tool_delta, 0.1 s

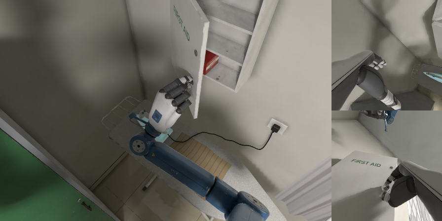R 53 633 557, 74 -4 67, 4 -99 -11, 11, tips 20 45 175, 22 90 177, 10 64 89, -15 61 80, -31 59 72. L -243 282 688, -20 97 -16, 30 -10 -95, 136, tips 21 15 175, 30 -148 177, 6 -149 178, -18 -150 173, -40 -147 146. Camera 2165, -3 82 57, 100 4 0

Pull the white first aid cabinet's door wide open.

R538500453495495498489t506525492i504474491m500500500r500500500l501500500 L498500500500500500500
